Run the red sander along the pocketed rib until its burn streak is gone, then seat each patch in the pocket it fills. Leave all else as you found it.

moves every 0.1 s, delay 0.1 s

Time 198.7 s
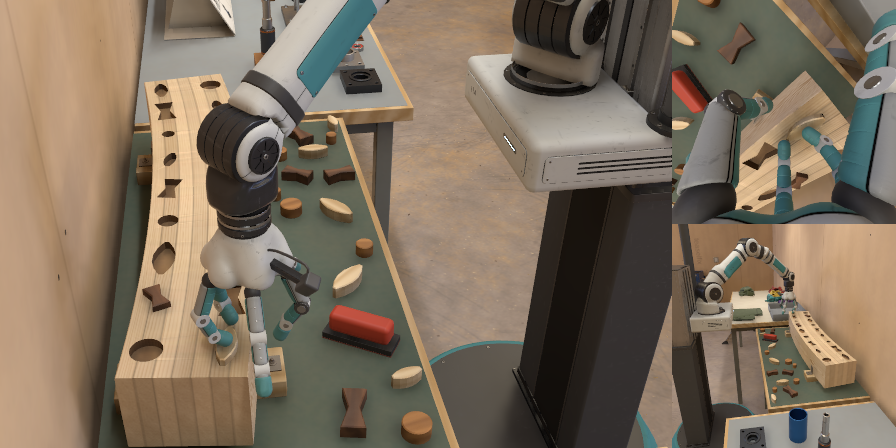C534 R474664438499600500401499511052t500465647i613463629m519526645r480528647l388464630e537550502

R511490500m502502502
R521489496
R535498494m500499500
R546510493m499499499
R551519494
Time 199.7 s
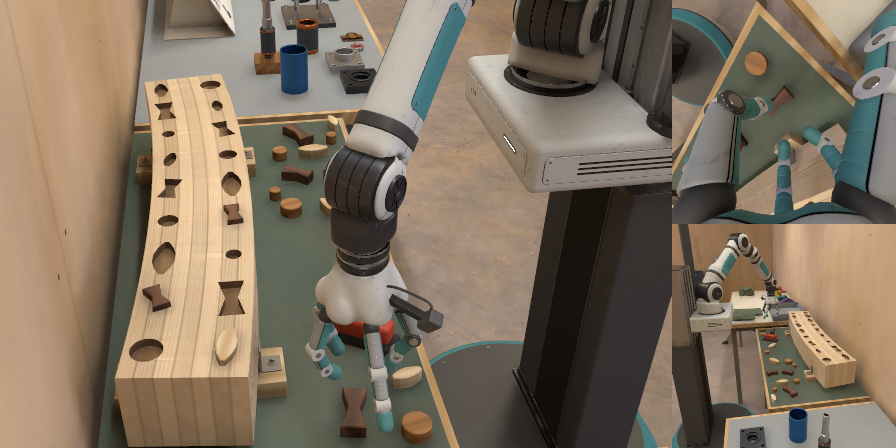C534 R512676434500600501401500510053t500465647i613463629m520528646r480528647l388464629e552544497

R536538501
R527539501
R516530501
R507519501
R502508501
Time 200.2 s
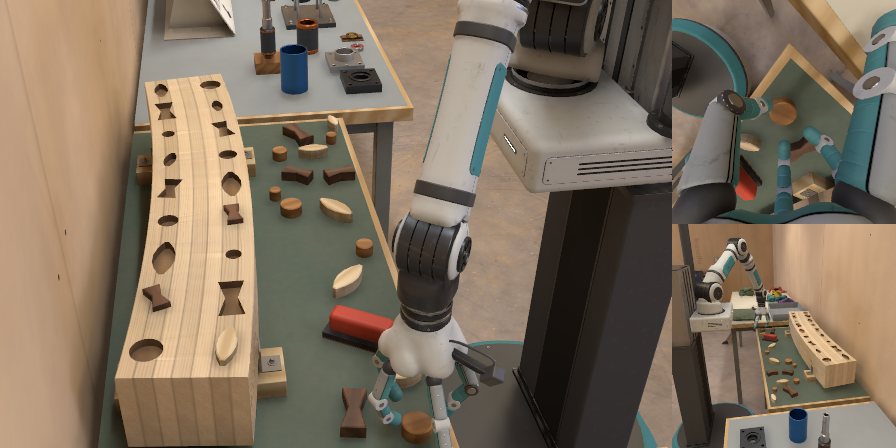C534 R527695434500600501401500511053t500465647i613463629m520528646r480528647l388464629e554551489

R501502501
hold
hold
R499504501t500504500m498498500r502497500
R498508502t500505500m497496500r503496500
R499508502t500505500
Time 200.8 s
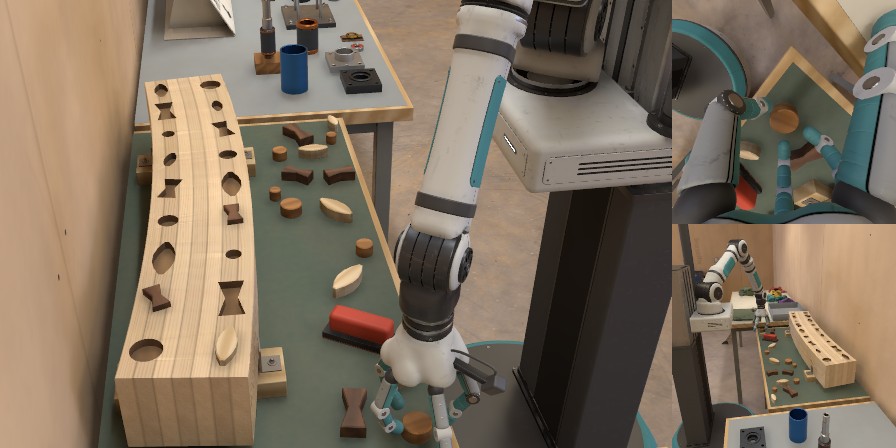C534 R527698434500600500401500510050t500467647i614463628m519527646r481527647l388464629e553553488

R500506501t500505500m498496500r503496500
Rt500505500m498496500r503496500
Rt500505500m497496500r503496500
Rt500505500m497496500r503496500
Rt500500499m497496500r500500499
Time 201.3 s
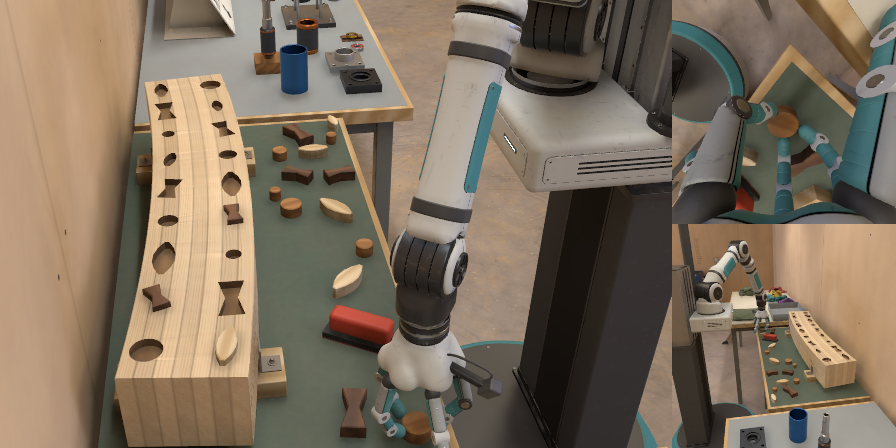C534 R526699434500600498401500510037t500474647i616461625m516521647r484522647l388464629e553553488

Rt500504498m498498499r502497498
R501501502t500511495i494503506m495494496r506492496l504501503
R500496502t500517492m492490494r509487494l506502505
R498489501t500518491m491488493r510486493l506502505
R490477501l506502505
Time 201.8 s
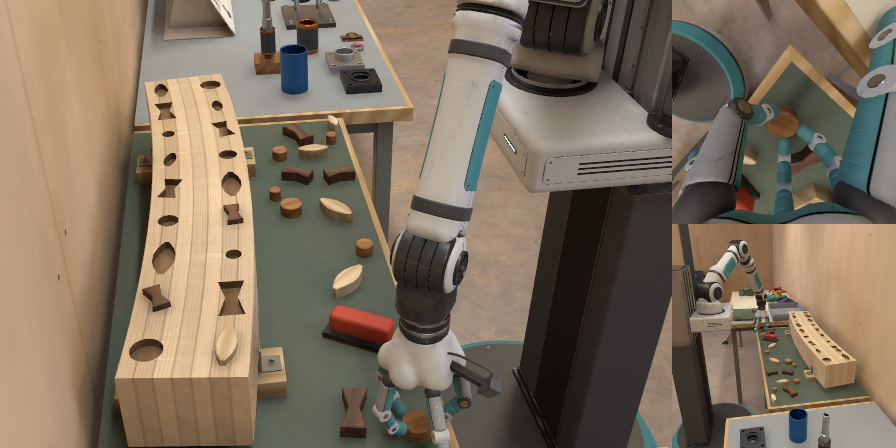C534 R526697434500600499401500510021t500484643i613463629m511516644r488516644l392465633e553552489

R481466500i494502505m494492495l506502505
R472462500t500503499i494502505r503496498l506502504
R467463499t500486508i503499498m506508506r494508506l492497493
R478477500t500489509m504506507r496506507
Rt500493507r498504506l490497492
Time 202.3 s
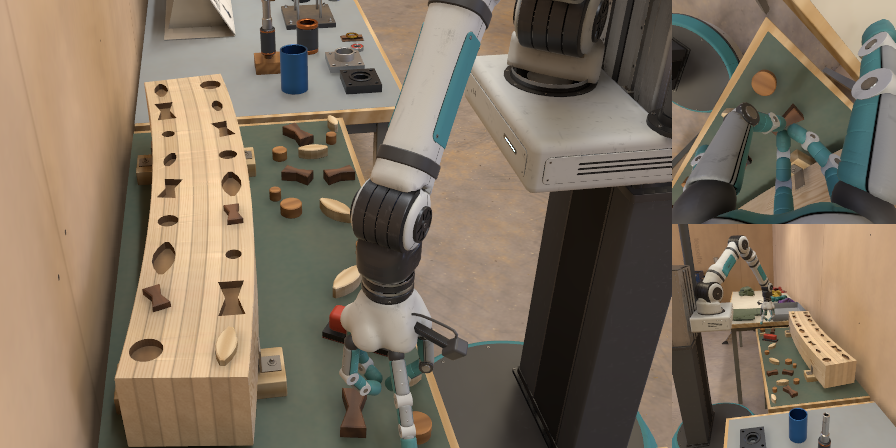C534 R513681434500600500401500510018t500483644i611464631m510514645r490513645l391465633e550546496

R501499501t500502502m499499502r501499502
Rt500507500m497496500r504496500
Rt500498500m501501500r499502500
Rt500492500m503505500r496506500
Rt500487500m506509500r493509500
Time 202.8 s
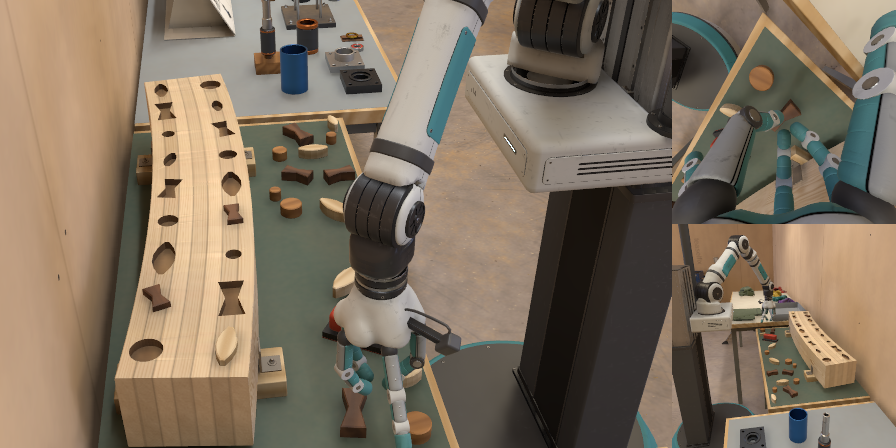C534 R513681434500600501401500510020t500482647i612463629m511514647r490514647l387463629e551546496

Rt500488500m507510500r493510500
Rt500489500m507510500r493510500
Rt500491500m506509500r494509500
Rt500494500
hold
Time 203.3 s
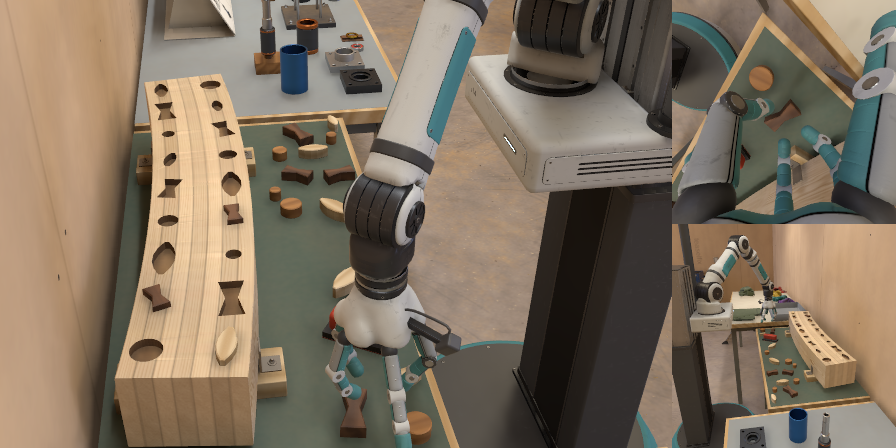C534 R513681434500600501401500510052t500466647i612463629m520527647r481527647l387463629e551546496

hold
hold
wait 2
R506499502t500501500m500499500r500499500
R513501502
R522507502
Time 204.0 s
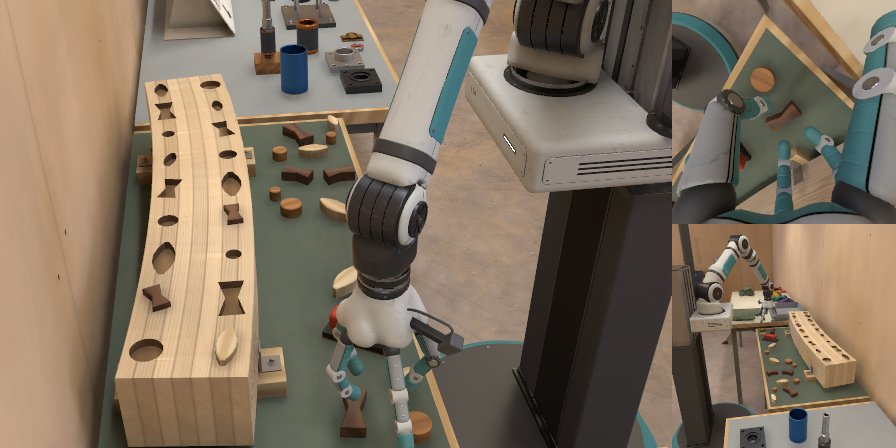C534 R515681434500600500401500510053t500466647i612463629m521528647r480528647l387463629e552546495

R528514502
R526523502
R520529502
R511525502
R505516501
